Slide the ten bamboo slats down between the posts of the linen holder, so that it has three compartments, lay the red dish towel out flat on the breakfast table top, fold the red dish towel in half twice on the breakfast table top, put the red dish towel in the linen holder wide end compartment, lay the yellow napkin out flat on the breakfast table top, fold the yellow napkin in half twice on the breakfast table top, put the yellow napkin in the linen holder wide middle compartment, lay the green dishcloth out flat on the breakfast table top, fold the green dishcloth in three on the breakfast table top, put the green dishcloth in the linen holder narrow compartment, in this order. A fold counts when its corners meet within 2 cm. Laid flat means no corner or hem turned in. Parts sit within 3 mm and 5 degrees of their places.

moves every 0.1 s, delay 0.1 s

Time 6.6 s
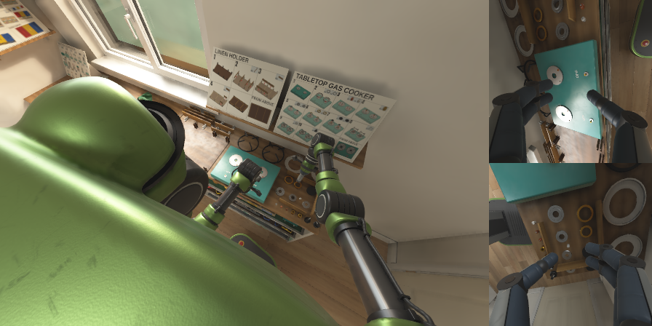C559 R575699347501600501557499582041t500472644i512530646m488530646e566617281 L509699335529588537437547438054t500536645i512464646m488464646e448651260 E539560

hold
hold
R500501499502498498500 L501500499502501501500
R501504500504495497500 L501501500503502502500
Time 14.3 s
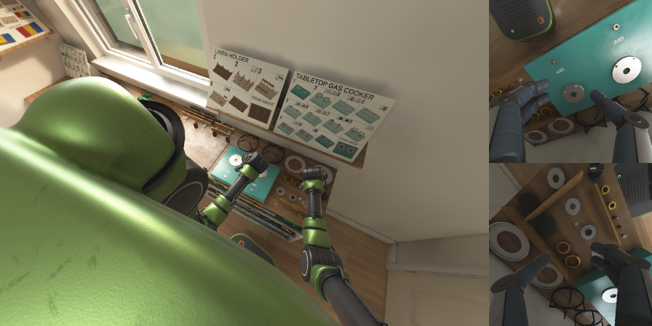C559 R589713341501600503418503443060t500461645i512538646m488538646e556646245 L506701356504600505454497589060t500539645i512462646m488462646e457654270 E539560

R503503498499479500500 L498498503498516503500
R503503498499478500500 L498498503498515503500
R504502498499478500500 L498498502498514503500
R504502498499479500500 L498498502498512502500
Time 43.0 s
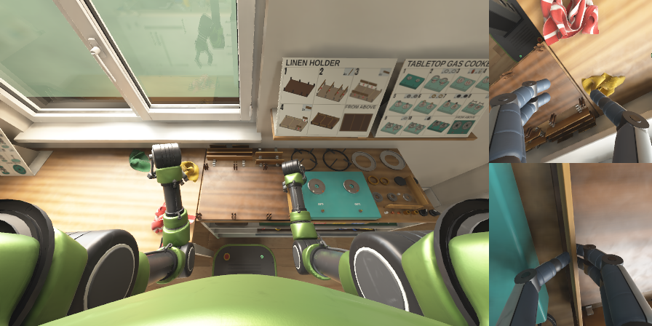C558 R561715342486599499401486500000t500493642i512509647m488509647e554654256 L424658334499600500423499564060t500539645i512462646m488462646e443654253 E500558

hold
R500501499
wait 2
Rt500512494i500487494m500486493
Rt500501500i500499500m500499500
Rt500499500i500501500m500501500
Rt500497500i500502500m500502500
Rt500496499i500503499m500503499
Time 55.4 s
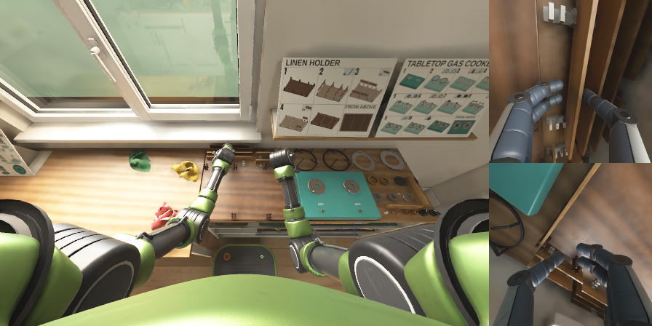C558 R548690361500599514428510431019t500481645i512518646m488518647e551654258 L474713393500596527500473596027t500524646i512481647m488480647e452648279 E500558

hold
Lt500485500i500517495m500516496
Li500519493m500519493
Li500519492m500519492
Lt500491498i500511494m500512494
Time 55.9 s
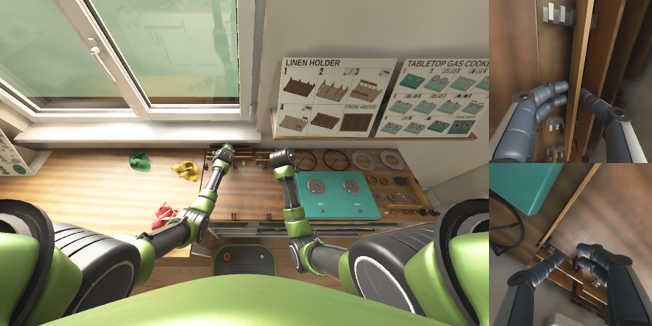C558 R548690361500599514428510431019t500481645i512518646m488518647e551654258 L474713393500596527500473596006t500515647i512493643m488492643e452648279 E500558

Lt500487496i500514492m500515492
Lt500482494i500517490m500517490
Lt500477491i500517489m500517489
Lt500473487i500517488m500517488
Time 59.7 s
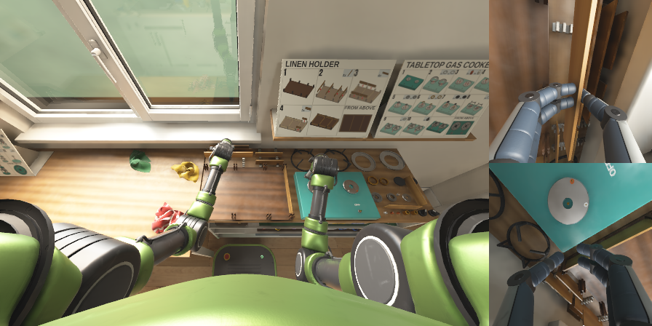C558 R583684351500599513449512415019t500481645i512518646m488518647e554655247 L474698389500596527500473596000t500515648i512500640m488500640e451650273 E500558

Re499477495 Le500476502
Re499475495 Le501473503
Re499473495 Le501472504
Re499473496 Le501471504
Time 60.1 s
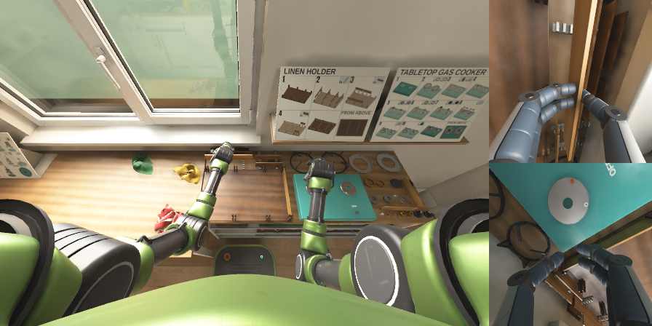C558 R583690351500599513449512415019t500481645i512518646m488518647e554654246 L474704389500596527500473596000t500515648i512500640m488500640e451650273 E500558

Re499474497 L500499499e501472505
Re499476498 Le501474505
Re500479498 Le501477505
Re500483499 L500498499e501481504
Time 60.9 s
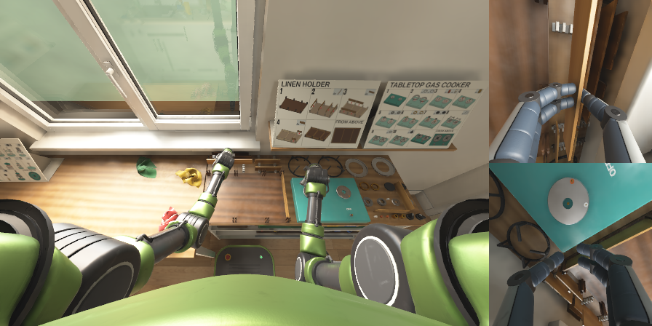C558 R583703351500599514449512415019t500481645i512518646m488518647e553655244 L474717389500596527500473596000t500515648i512500639m488500640e452649275 E500558

hold
L501499493500497500500
L503499487500493500500
L506499479500487500500
L508499473500483500500
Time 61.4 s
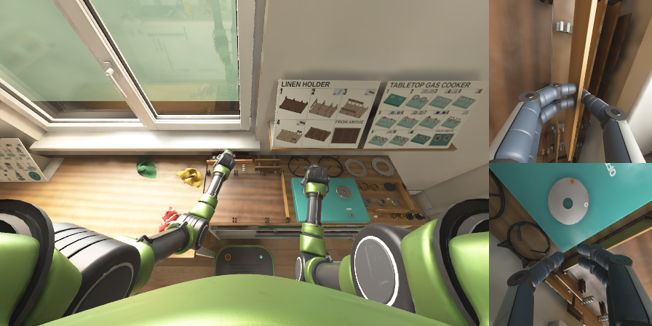C558 R583703351500599514449512415019t500481645i512518646m488518647e553654244 L475717387499596527496473596000t500515648i512500639m488500640e452649274 E500558

L509499469500480500500
L510499468500478500500
L510499468500478500500
L510498468500478500500
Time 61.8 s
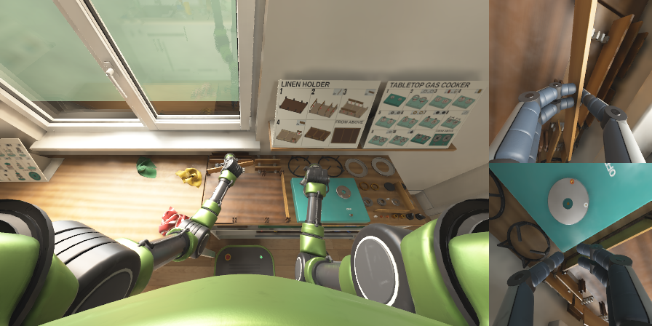C558 R583703351500599514449512415019t500481645i512518646m488518647e553654244 L478717378493596526476473593000t500515648i512500639m488500640e453651269 E500558

L509498469500478501500
L508499470500478501500
L507499473500478501500
L505499477500478500500
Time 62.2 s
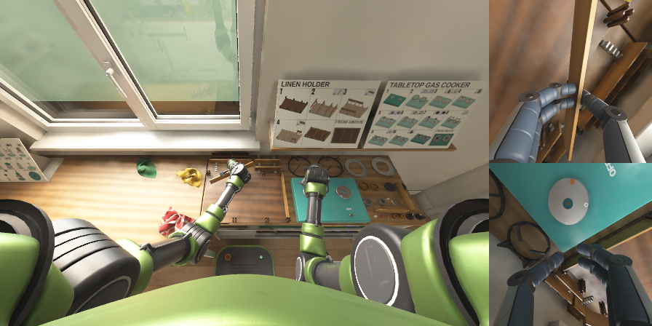C558 R583703351500599514449512415019t500481645i512518646m488518647e553654244 L480717368487596524454473585000t500515648i512500639m488500640e454651266 E500558

L504499479500477500500
L504499481500477500500
L504500481500478500500
L504500482500478500500
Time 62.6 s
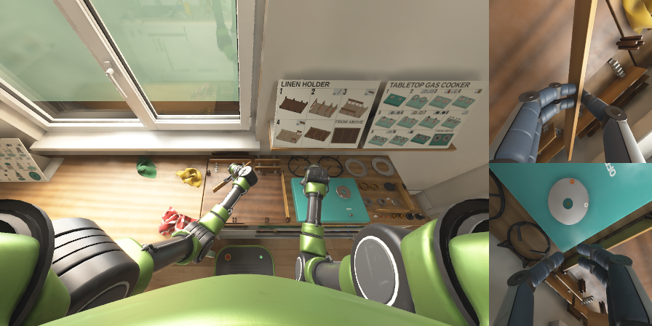C558 R583703351500599514449512415019t500481645i512518646m488518647e553654244 L482717362482596520435473571000t500515648i512500639m488500640e457651266 E500558

R499499499 L504500481499478500500
L503499481499478500500
L503499481499478500500
L504499480500478500500
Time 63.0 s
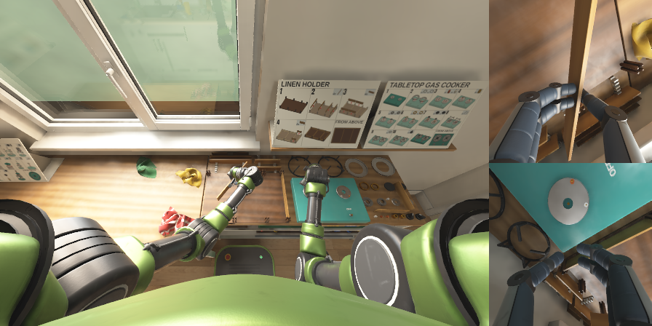C558 R583703351500599514449512415019t500481645i512518646m488518647e553654244 L483717356478596515420473553000t500515648i512500639m488500640e460650269 E500558

L504500480500478500500
L504499480500478501500
L504500480499478501500
L504500481499478500500
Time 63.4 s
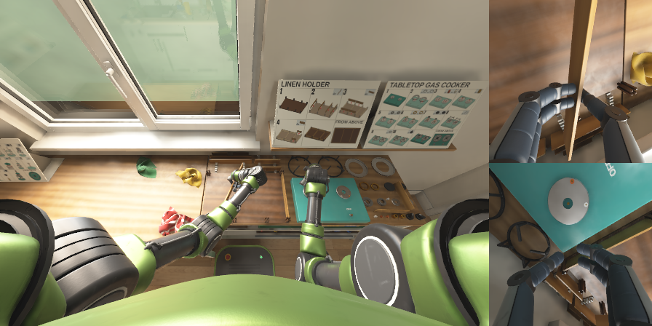C558 R583703351500599514449512415019t500481645i512518646m488518647e553654244 L484717350474596510409473532000t500515648i512500639m488500640e463648271 E500558

L504500482499478500500
L504501483500478500500
L504503485500481500500
L502505488500485500500
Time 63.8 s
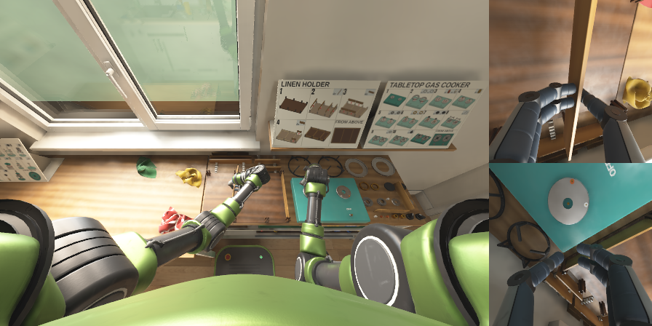C558 R583703351500599514449512415019t500481645i512518646m488518647e553654244 L486718344473596503404473510000t500515648i512500639m488500640e466647274 E500558

L501505492
hold
hold
hold
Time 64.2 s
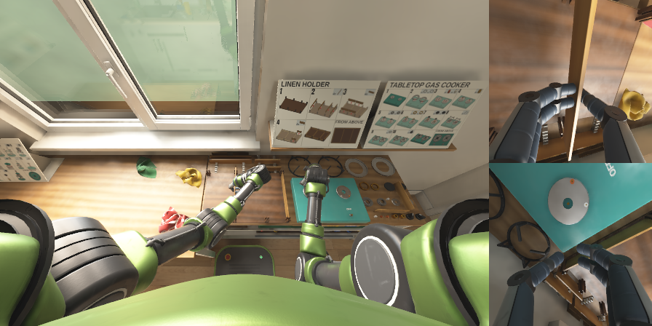C558 R583703351500599514449512415019t500481645i512518646m488518647e553654244 L486720342472596500404472500000t500515648i512500639m488500640e468646276 E500558

hold
L498501499
L498502499500499499500
L498502499
L499502500
L499504500500500500500
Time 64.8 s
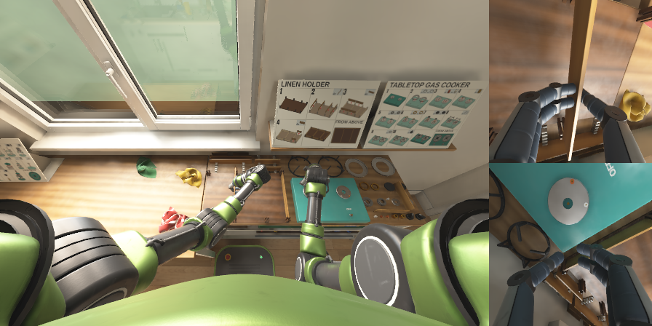C558 R583703351500599514449512415019t500481645i512518646m488518647e553654244 L486720342473596500404473500000t500515648i512500639m488500640e468645277 E500558

L499505500
L499507499
L499507499
L499508499
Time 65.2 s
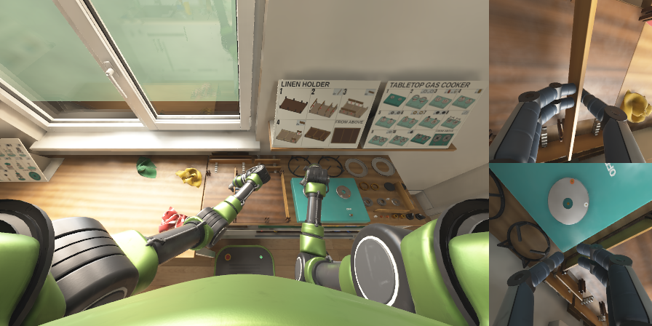C558 R583703351500599514449512415019t500481645i512518646m488518647e553654244 L486722342473596499404473500000t500515648i512500639m488500640e468645277 E500558

L499508500
hold
hold
hold
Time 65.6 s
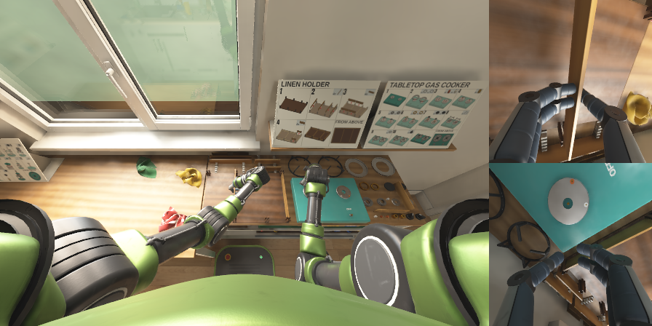C558 R583703351500599514449512415019t500481645i512518646m488518647e553654244 L486724342473596499404473500000t500515648i512500639m488500640e469644278 E500558

hold
L499503499
L499506498
L499510498
L499513497
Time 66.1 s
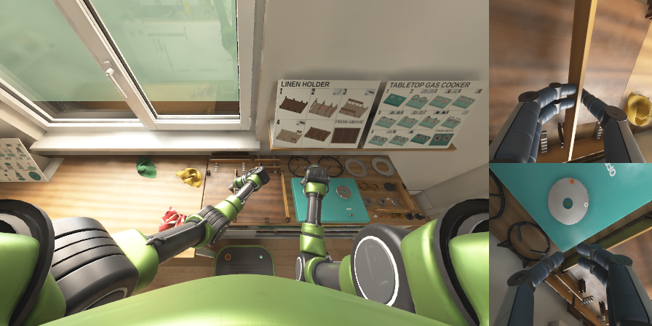C558 R583703351500599514449512415019t500481645i512518646m488518647e553654244 L486725342473596499404473500000t500515648i512500639m488500640e469644279 E500558

L499516498
L499517498
L499516498
L498514498
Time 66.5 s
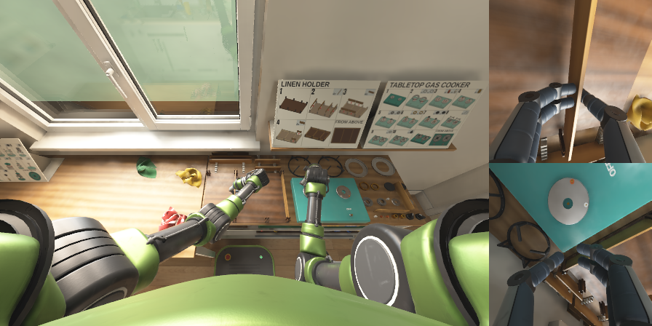C558 R583703351500599514449512415019t500481645i512518646m488518647e553654244 L486730342473596499404473500000t500515648i512500639m488500640e471643281 E500558

L498511498
L498508499
hold
hold
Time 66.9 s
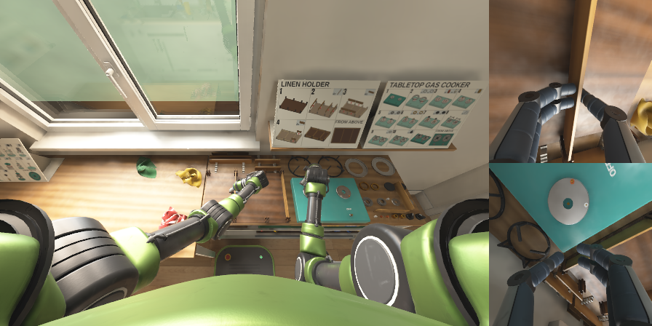C558 R583703351500599514449512415019t500481645i512518646m488518647e553654244 L486734342473596499404473500000t500515648i512500639m488500640e472641283 E500558

L498502499
hold
hold
hold
Lt500515499i500483506m500484505
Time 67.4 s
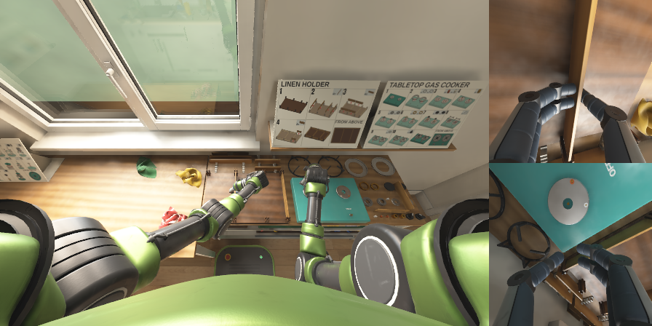C558 R583703351500599514449512415019t500481645i512518646m488518647e553654245 L486735342473596499404473500000t500515648i512500639m488500639e473641284 E500558

Lt500512497i500480508m500482507
Lt500510496i500480508m500480508
Lt500511498i500483504m500484504
Lt500503501i500496501m500495501
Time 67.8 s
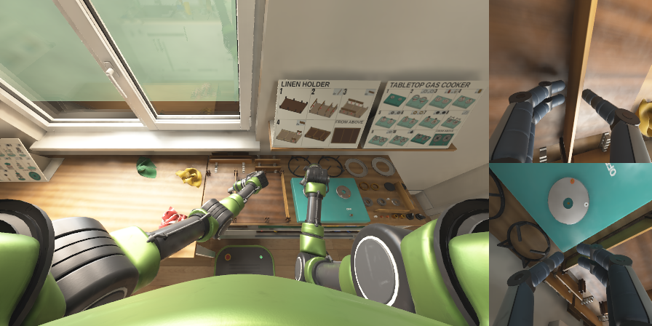C558 R583703351500599514449512415019t500481645i512518646m488518647e553654244 L486735342473596499404473500027t500526644i512481647m488482646e473641283 E500558

Lt500499502i500502500m500501500
Lt500496501m500504500
Lt500497500
Li500502500
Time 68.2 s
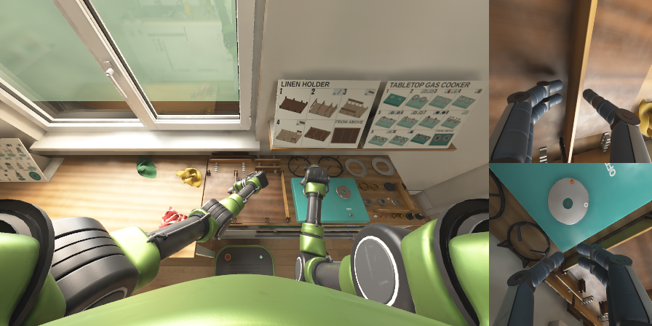C558 R583703351500599514449512415019t500481645i512518646m488518647e553654244 L486735342473596499404473500029t500527646i512481647m488481647e473641283 E500558

Lt500499500
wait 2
L499491499
L499482499
L498471501500502500500
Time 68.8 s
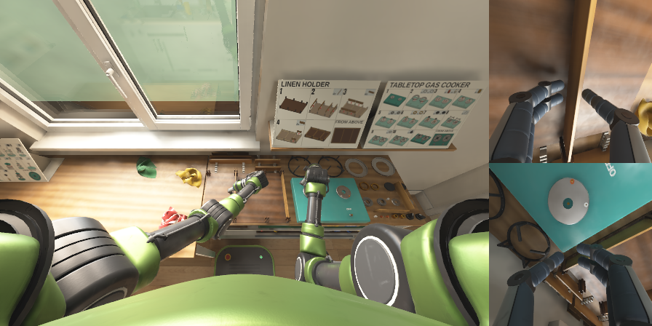C558 R583703351500599514449512415019t500481645i512518646m488518647e553654244 L486734342473596499404473500027t500526646i512482647m488482647e472641283 E500558

L498465504500505501500
L496469508501510501500
L496478512501515502500
L495487515501519503500
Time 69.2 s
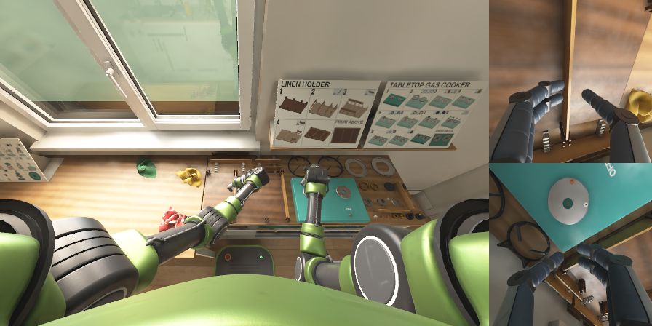C558 R583703351500599514449512415019t500481645i512518646m488518647e553654244 L485724344473596502404473506027t500526646i512482647m488482647e469645278 E500558

L495493517501521503500
L495495517502522503500
L495496517502522503500
L495496516502522503500
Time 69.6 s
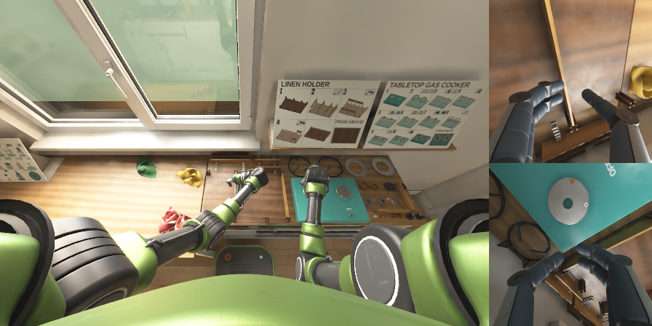C558 R583703351500599514449512415019t500481645i512518646m488518647e553654244 L484722349471595509409470527027t500526646i512482647m488482647e466646275 E500558

L495495517502521503500
L495495517502521503500
L495494517502521503500
L495494517502522502500
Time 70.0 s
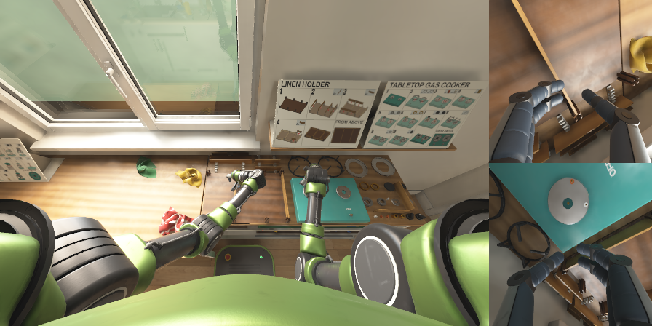C558 R583703351500599514449512415019t500481645i512518646m488518647e553654244 L482721355471594517418466547027t500526646i512482647m488482647e464648272 E500558

L495495517502521502500
L496496515502519502500
L497496512502515502500
L498498507
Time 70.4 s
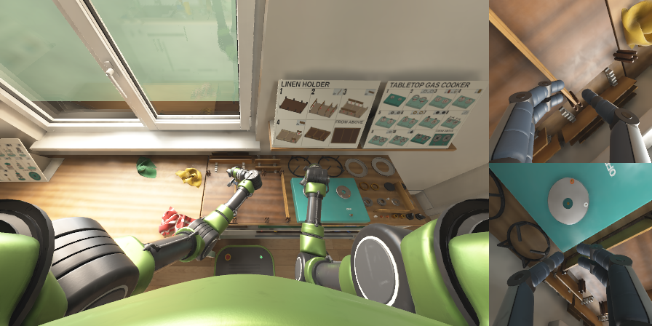C558 R583703351500599514449512415019t500481645i512518646m488518647e553654244 L481719361473593525431463563027t500526646i512482647m488482647e460650269 E500558

hold
L499499501
hold
hold
hold
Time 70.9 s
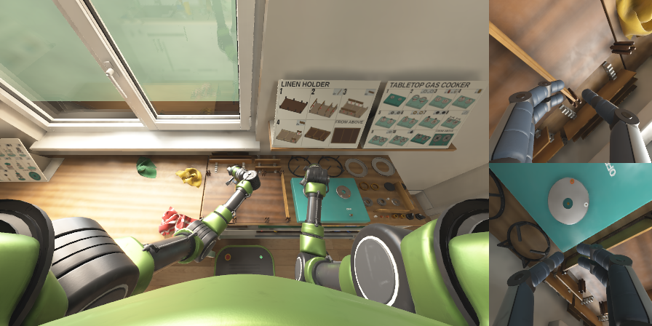C558 R583703351500599514449512415019t500481645i512518646m488518647e553654244 L481719362474593527435462566027t500526646i512482647m488482647e459650267 E500558

hold
Re500504501 Le499504499
R499498499e500509501 Le499509498
Re500514502 L500499499e498515497
Re501519503 Le497520496
Re501522504 Le497524496
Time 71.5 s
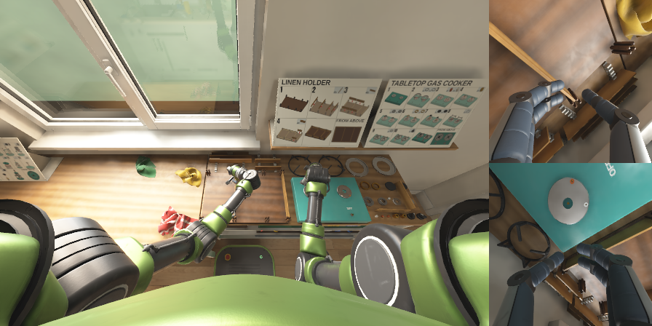C558 R583700351500599514449512415019t500481645i512518646m488518647e553654244 L481716362474593527435462566027t500526646i512482647m488482647e459650267 E500558

Re501525504 Le497526496
R500499499e501526505 Le497527497
Re501526506 Le498527497
Re501525506 L499499499e498526498
